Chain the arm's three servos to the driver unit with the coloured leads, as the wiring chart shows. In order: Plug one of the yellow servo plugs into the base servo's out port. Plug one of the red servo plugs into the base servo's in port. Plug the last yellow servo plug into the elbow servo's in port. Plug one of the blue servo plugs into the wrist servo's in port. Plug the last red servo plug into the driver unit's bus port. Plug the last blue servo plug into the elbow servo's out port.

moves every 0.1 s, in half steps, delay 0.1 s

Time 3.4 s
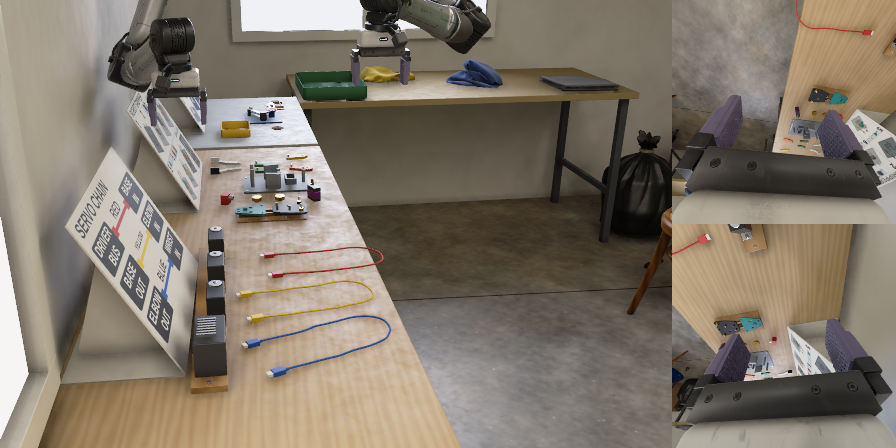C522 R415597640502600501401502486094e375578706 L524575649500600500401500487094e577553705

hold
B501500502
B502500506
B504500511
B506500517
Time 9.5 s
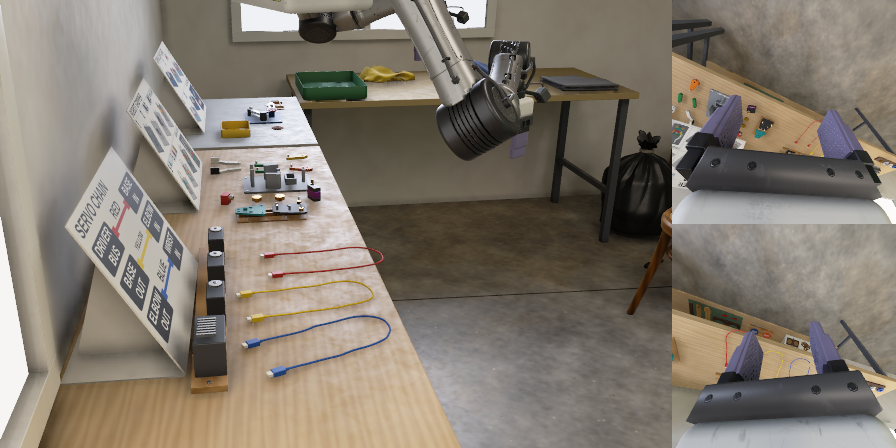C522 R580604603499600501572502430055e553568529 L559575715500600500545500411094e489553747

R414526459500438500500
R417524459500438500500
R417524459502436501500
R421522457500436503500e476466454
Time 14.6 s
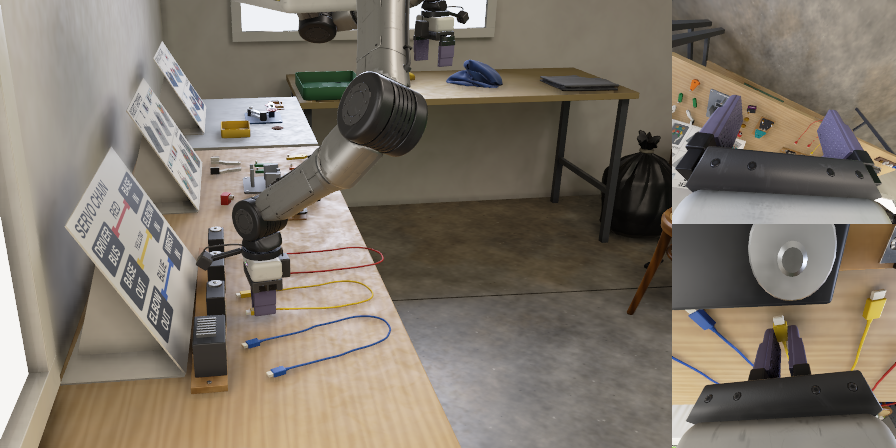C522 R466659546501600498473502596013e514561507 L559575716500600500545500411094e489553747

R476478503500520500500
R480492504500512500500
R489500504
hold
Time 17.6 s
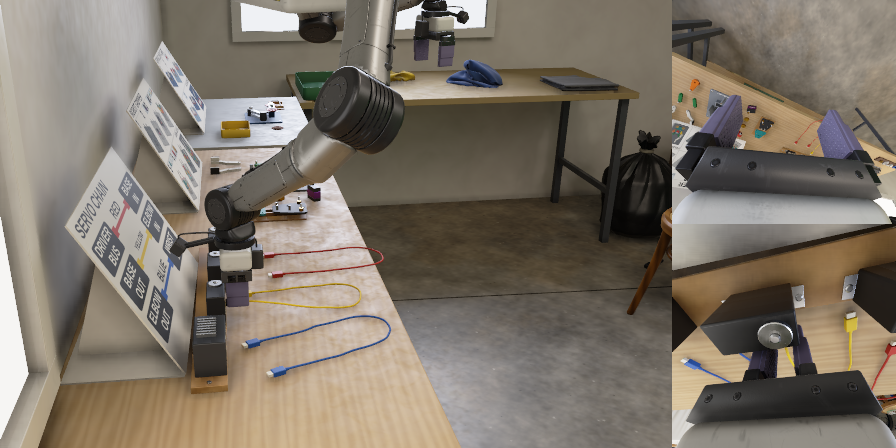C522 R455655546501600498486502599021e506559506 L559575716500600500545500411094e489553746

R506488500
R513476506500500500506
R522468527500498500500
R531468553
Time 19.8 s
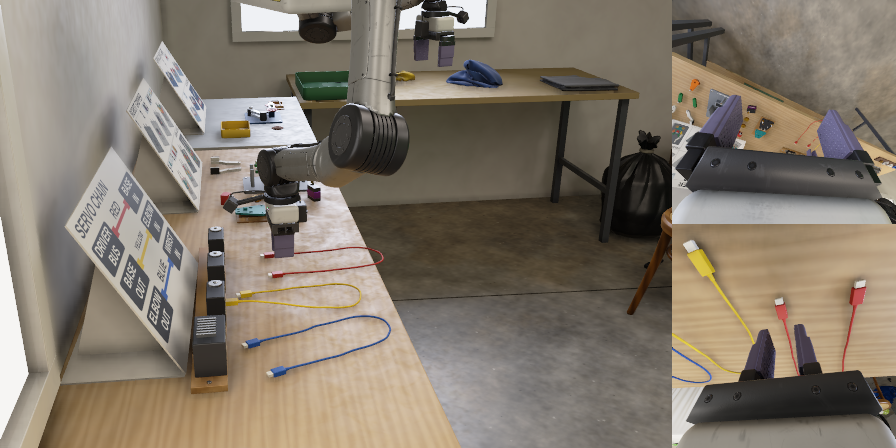C522 R472653591501600498478502598027e511575526 L559575716500600500545500411094e489553747

R500546500
R500538497500498500500
R501524498500498500493
R501512498500500500500
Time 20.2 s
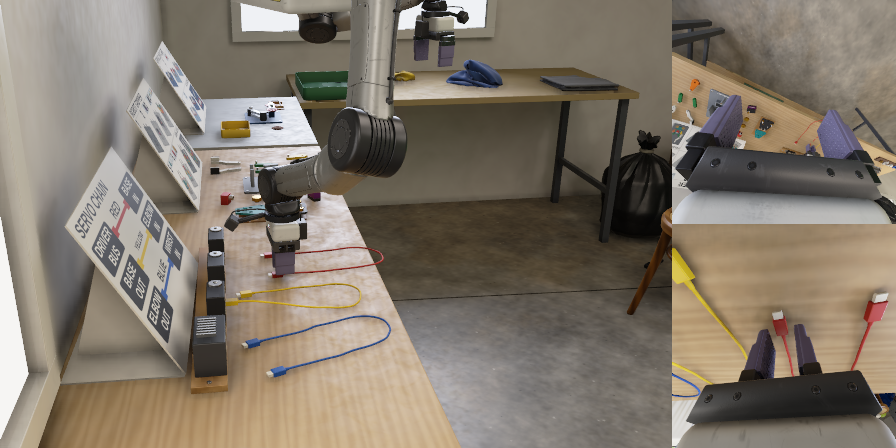C522 R472662591501600498476502597027e510577530 L559575716500600500545500411094e489553747

R498508499
hold
R500500500
R502500501500500500486
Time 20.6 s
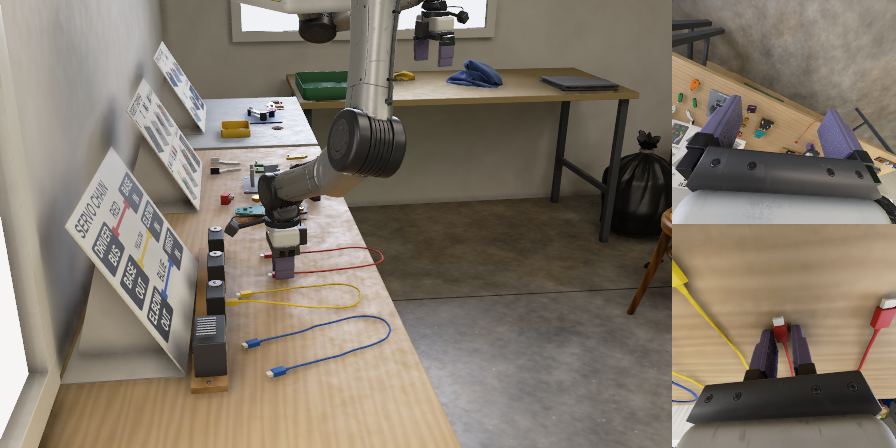C522 R472664591501600498476502597020e510578530 L559575716500600500545500411094e489553747

hold
R500500500
hold
hold
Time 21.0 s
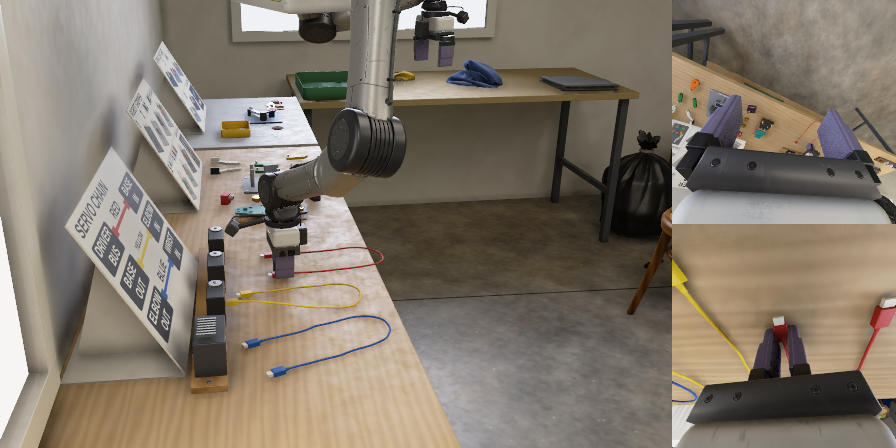C522 R472664591501600498476502597013e510578530 L559575716500600500545500411094e489553747

hold
R500484500
R501464498
R497442485500502500500
R492430467500504500500
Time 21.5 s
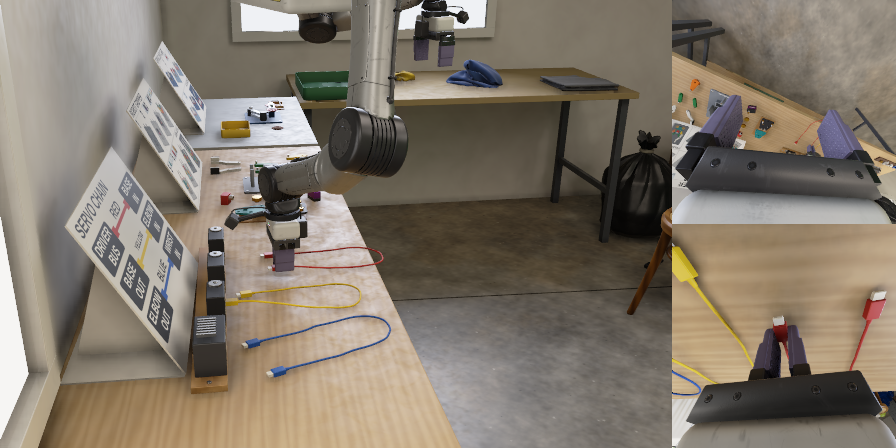C522 R472659591501600498476502597013e511577529 L559575716500600500545500411094e489553747

R488446434500504500500
R488474409500504500500
R486492393500506500500
R481500392501506498500
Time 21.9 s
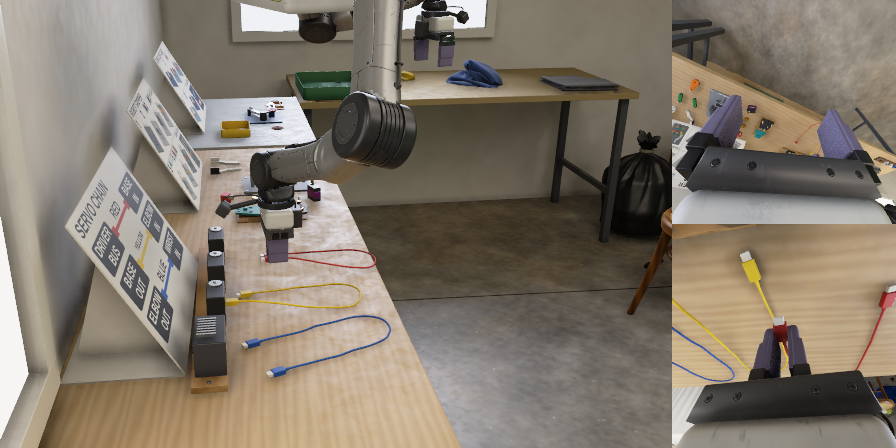C522 R470649576501600498479502598013e512569517 L559575716500600500545500411094e489553747

R481502392501506498500
R486500393500506500500
R489502399
R488508409497504500500e511470475
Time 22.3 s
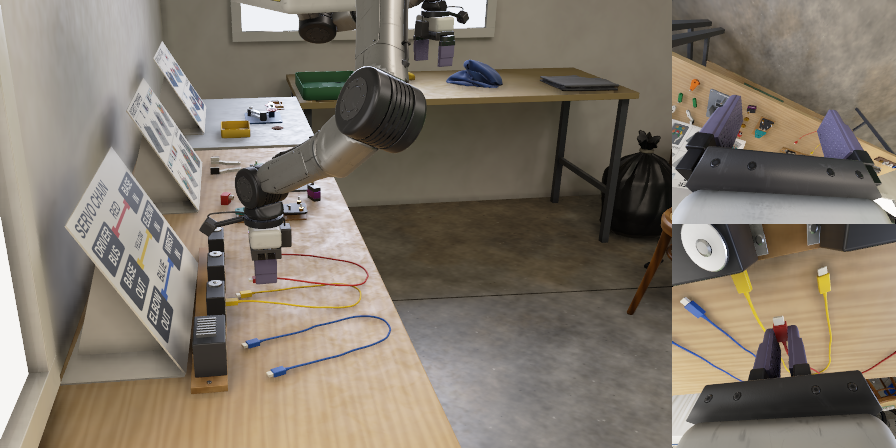C522 R466649553501600498484502599013e514559505 L559575716500600500545500411094e489553747

R486520430
R485530453
R488528474500500500500
R493520489
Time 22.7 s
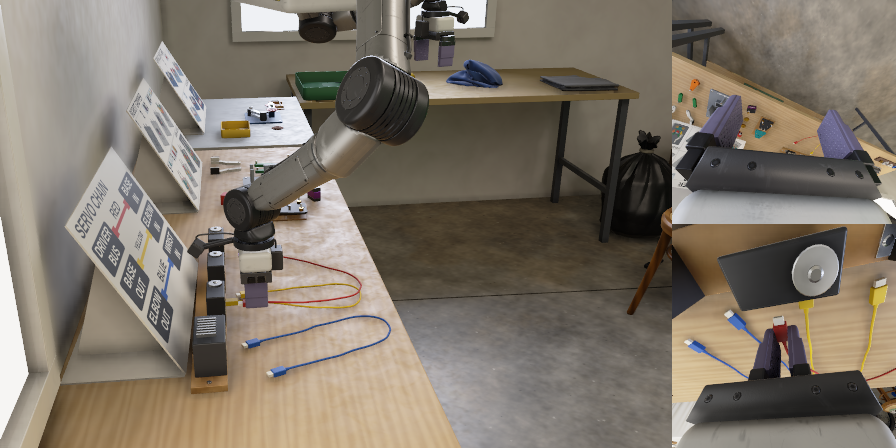C522 R463654539501600497485503599013e514555502 L559575716500600500545500411094e489553747

R497510497
hold
hold
hold
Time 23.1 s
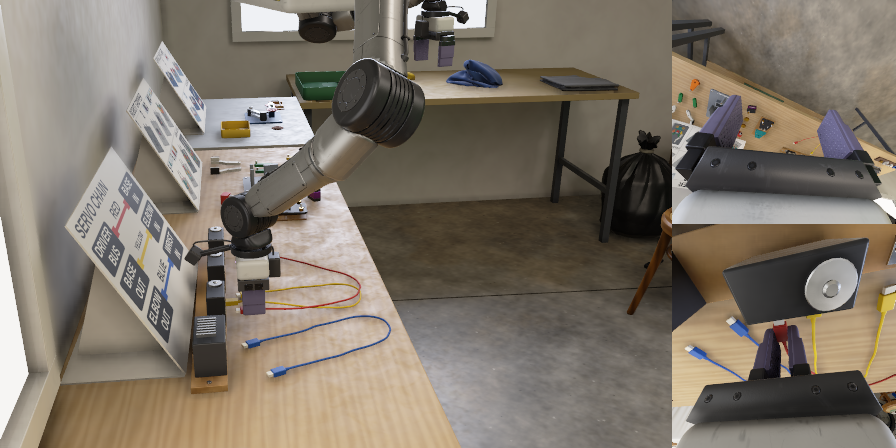C522 R462656538501600498485503599013e513556503 L559575716500600500545500411094e489553747

hold
R493500499
R486500498
R482500500
R483500499
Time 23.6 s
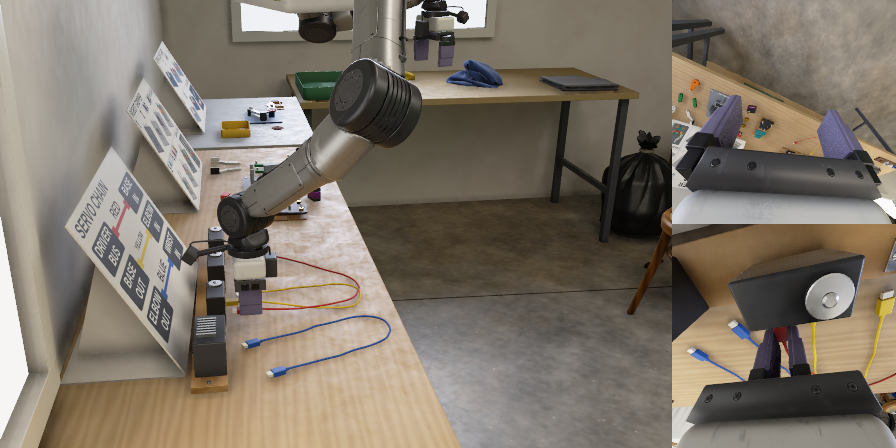C522 R461656538501600498485503599013e512556503 L559575716500600500545500411094e489553747

R486500498
R487500500
R487500500
R486500498
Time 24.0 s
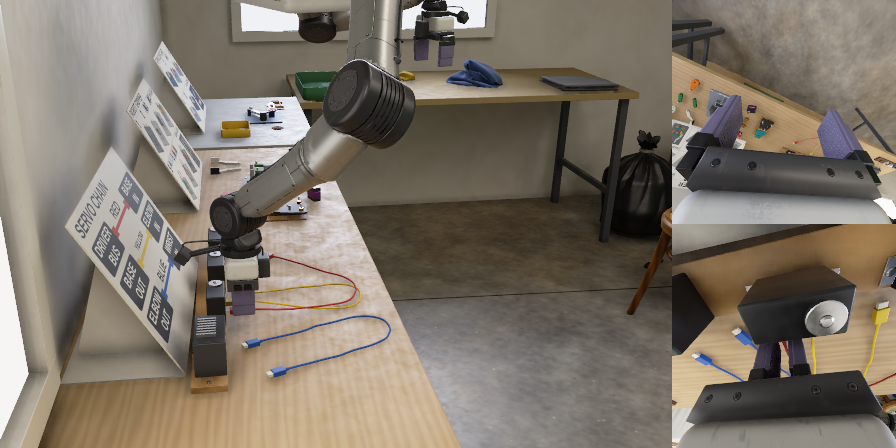C522 R458656538501600497485503599013e509556503 L559575716500600500545500411094e489553747

R481500497
R477500496
R479498497
R483498499
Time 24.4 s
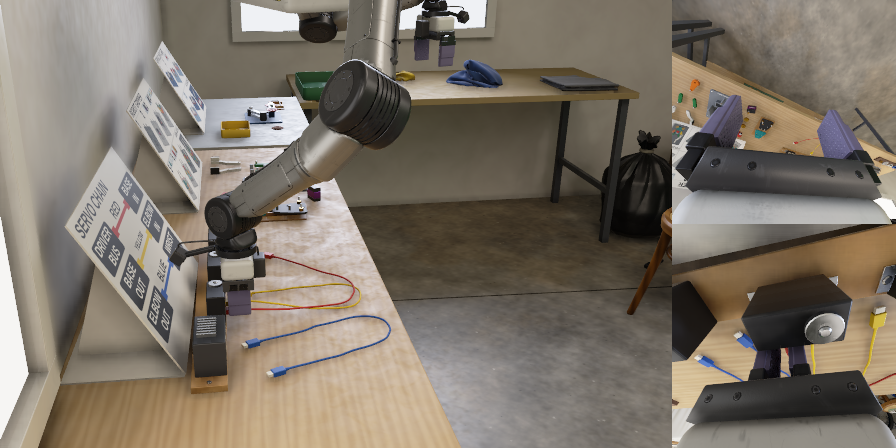C522 R456656538502600498485503599013e508557504 L559575716500600500545500411094e489553747

R483498499
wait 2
R488498498
R494500500500500503515
R496500499500500503508
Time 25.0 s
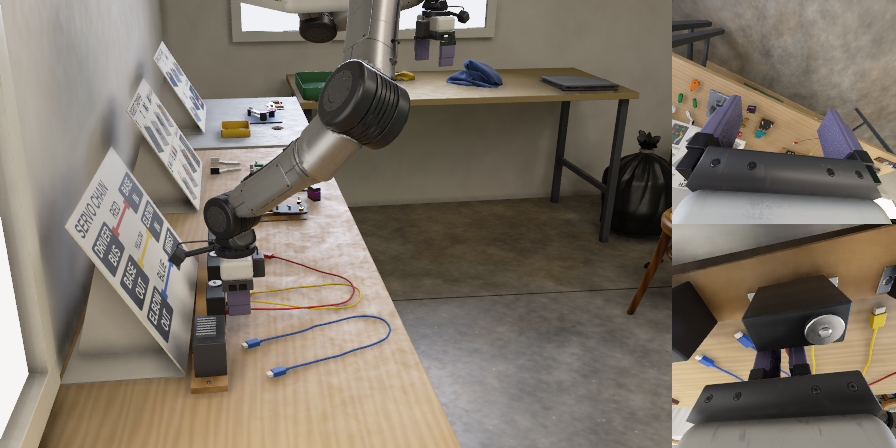C522 R456656538502600498485503599013e507557504 L560575716500600500545500411094e489553747

hold
hold
hold
hold
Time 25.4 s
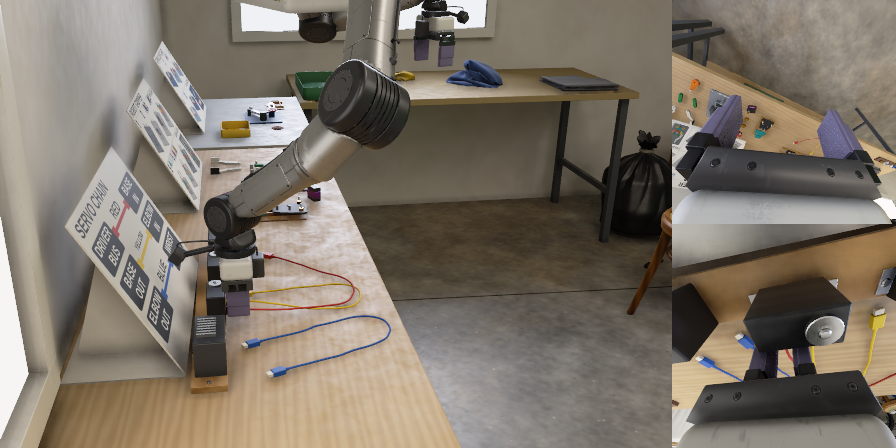C522 R455656538501600498485503599023e508557504 L559575716500600500545500411094e489553746

R502498501
R507484504
R512470510500500500506
R514466539500494500500
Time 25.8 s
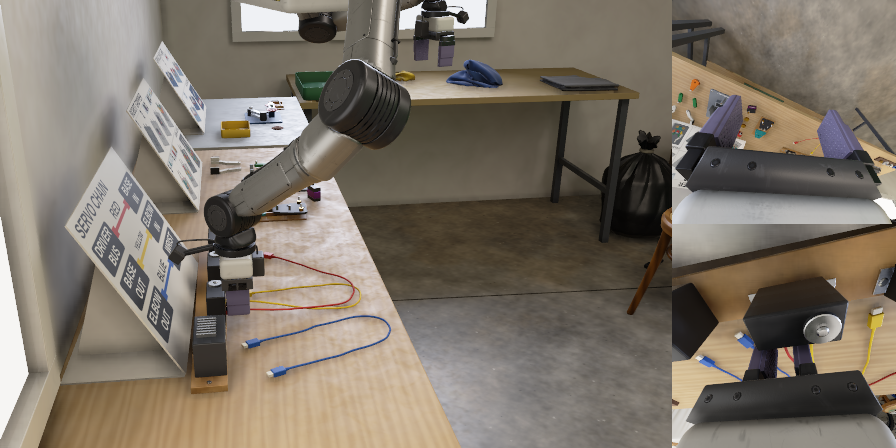C522 R456655538501600498485502599021e508556503 L559575716500600500545500411094e489553747

R510472572500488500500
R505488599500482500500
R502502606500480500500
R499510597500484500500
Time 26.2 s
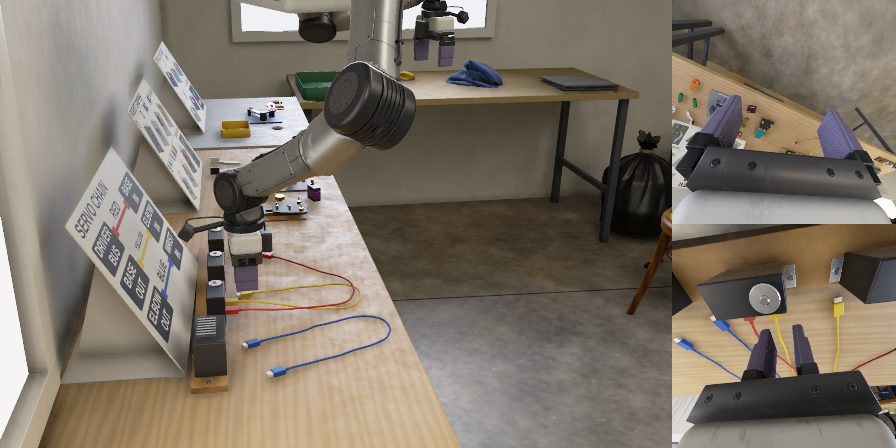C522 R458649549501600498479502598023e509558505 L559575716500600500545500411094e489553747

R498512577500488500500
R500510550500492500500
R501508530
R501504514
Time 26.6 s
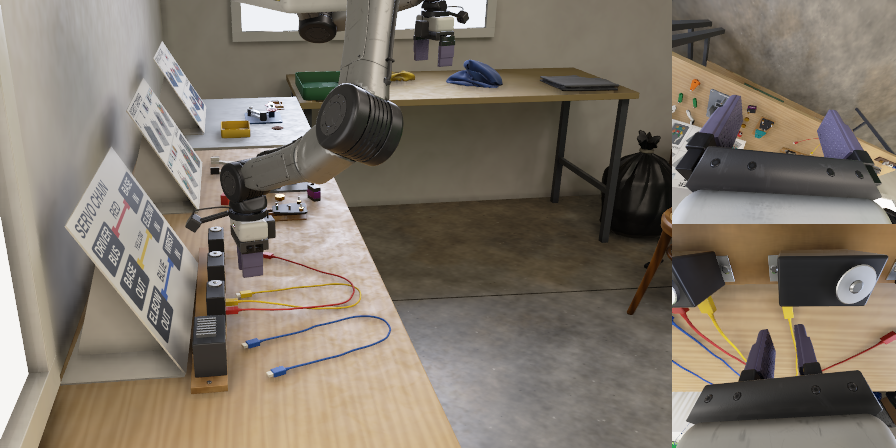C522 R458651568501600498468503595027e507567514 L559575716500600500545500411094e489553747

hold
hold
hold
hold
hold
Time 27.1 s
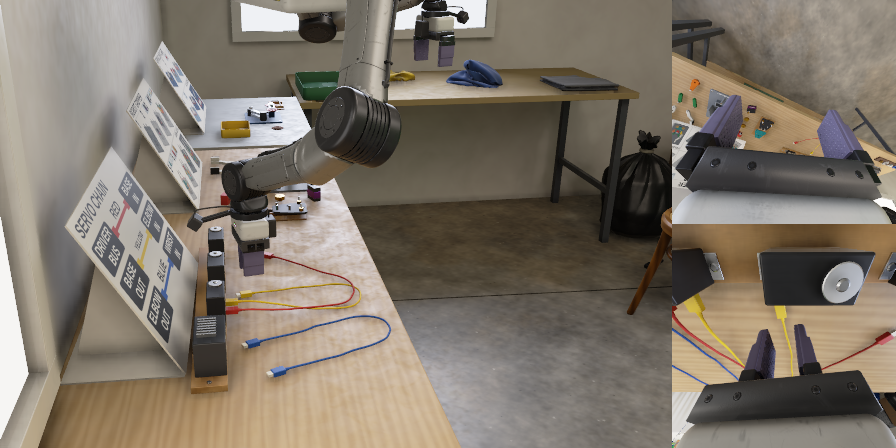C522 R458652570501600498468503595027e506567515 L559575716500600500545500411094e489553747

R501516498
R504534498
R503544500
R500546500
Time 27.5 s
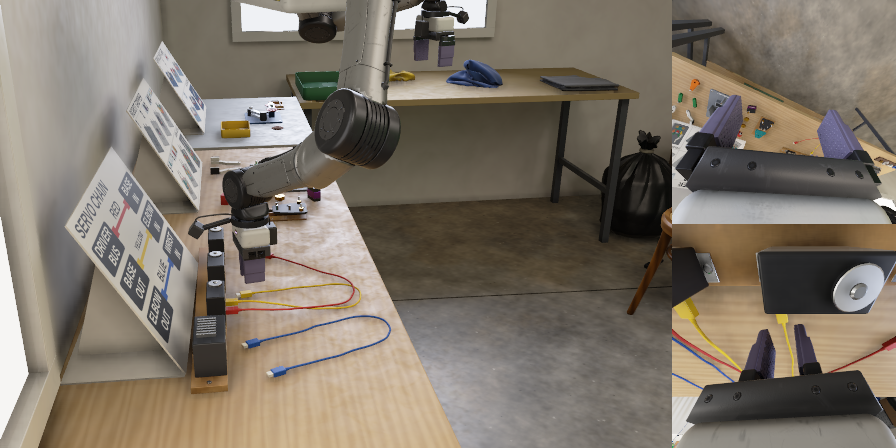C522 R459656570501600498468503595027e506568517 L559575716500600500545500411094e489553746

R500536500
R502524501500500500493
R503514500
R500508500
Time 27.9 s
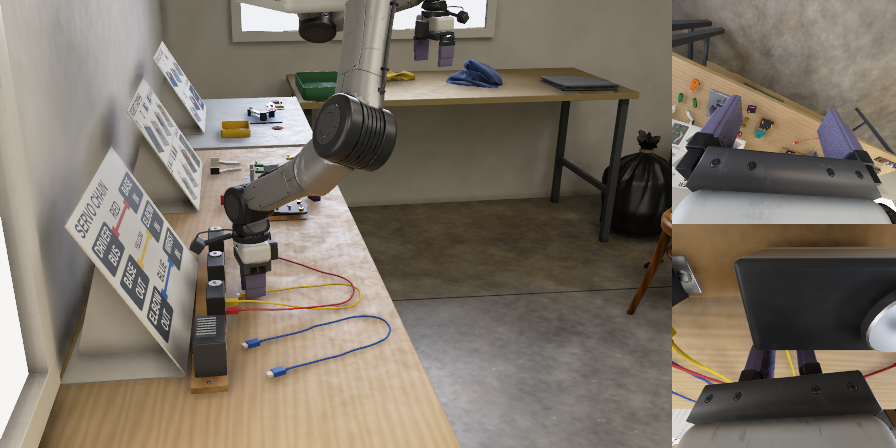C522 R459663570501600498468503595027e505571520 L559575716500600500545500411094e489553747

hold
hold
R501500498500500500487
hold
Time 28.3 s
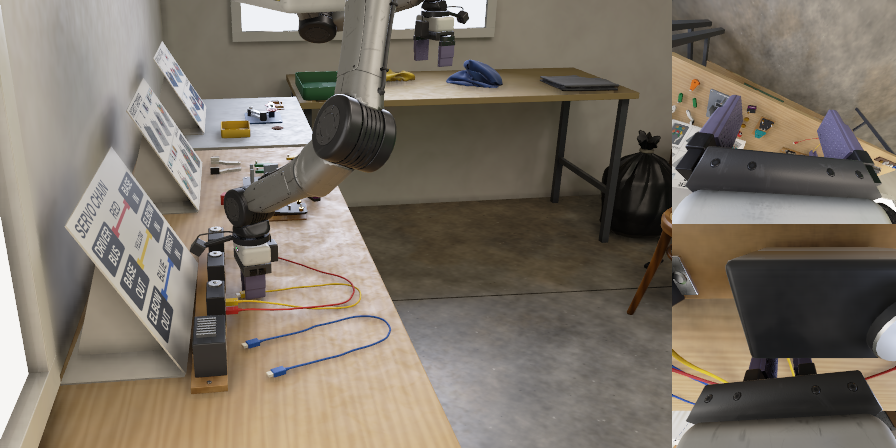C522 R459664570501600498468502595016e505571521 L559575716500600500545500411094e489553747

hold
hold
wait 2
R500482500500502500500
R500460503e510492485
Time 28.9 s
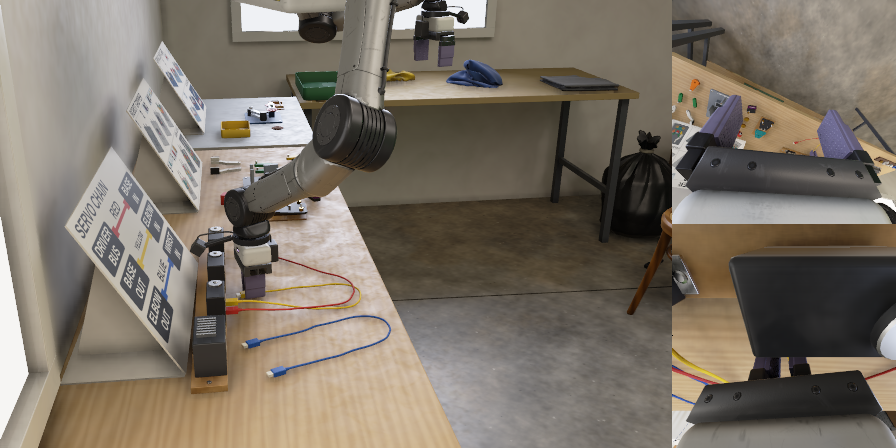C522 R459664570501600498468502595013e505571521 L559575716500600500545500411094e489553747

R499436520500506500500
R499428541500510500500
R493446573500514500500
R494476600500516500500
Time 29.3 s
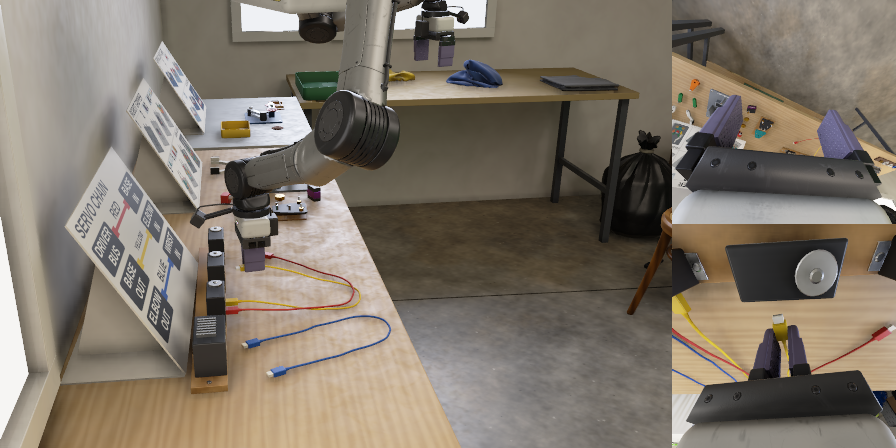C522 R459652574501600498472502596013e506569517 L559575716500600500545500411094e489553747

R491496610500516500500
R488506600500512500500
R486518578500510500500
R485528555
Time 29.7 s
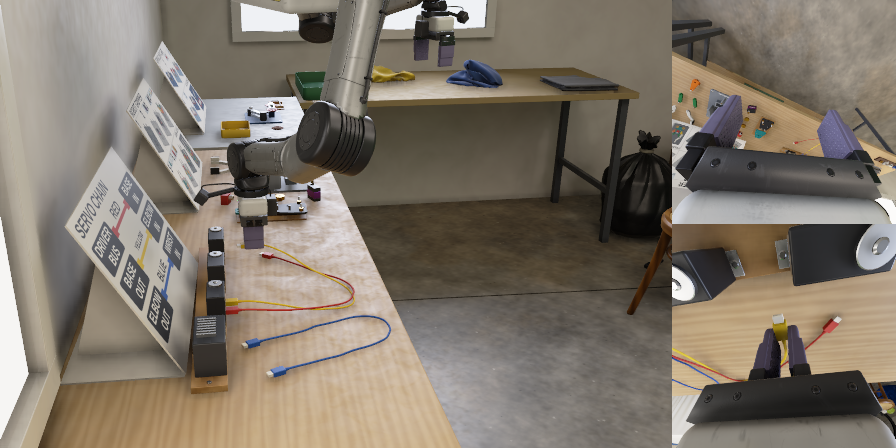C522 R457650597501600497483503599013e498576530 L559575716500600500545500411094e489553747

R487530531
R490524512
R496512502
hold
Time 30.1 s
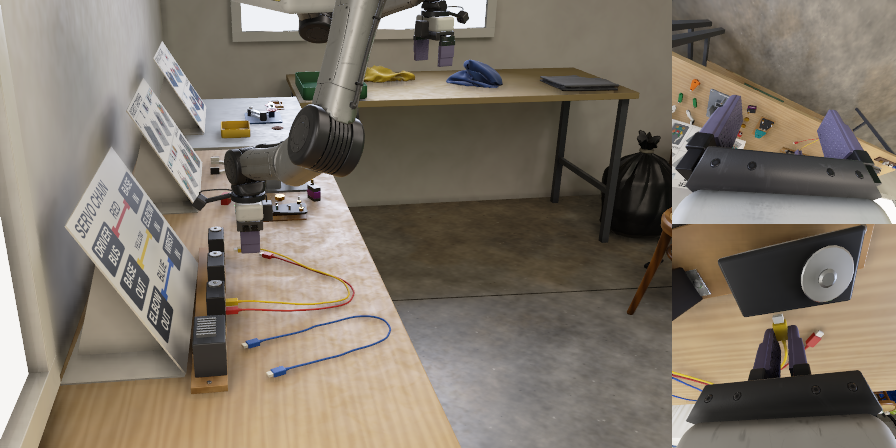C522 R454656603501600497485503599013e494579538 L559575716500600500545500411094e489553747

hold
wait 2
R493500499500502500500
R486500498
R483500499
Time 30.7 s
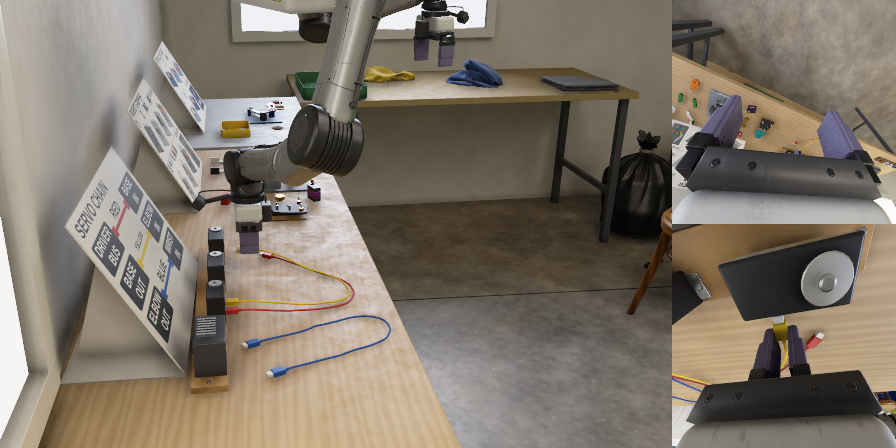C522 R454656603501600498486503599013e494579538 L559575716500600500545500411094e489553747

R486500498
R486500498
R486500498
R487500497
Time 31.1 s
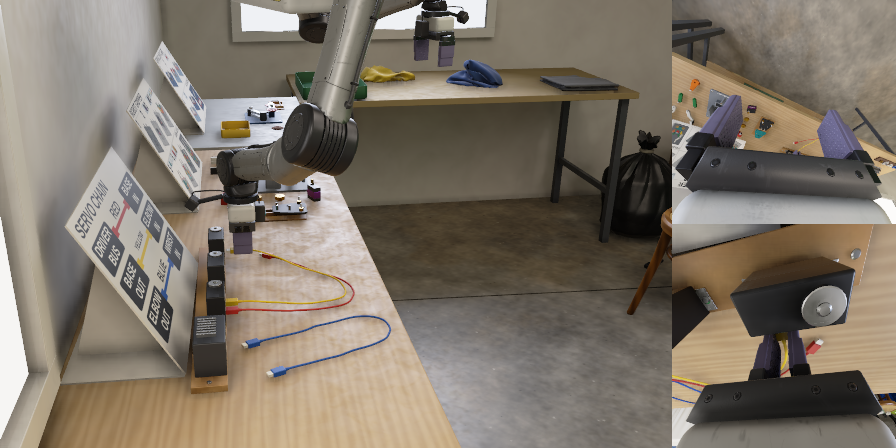C522 R450656603501600498486503599013e492578539 L559575716500600500545500411094e489553747

R490500497
R484498497
R481500497
R480500496
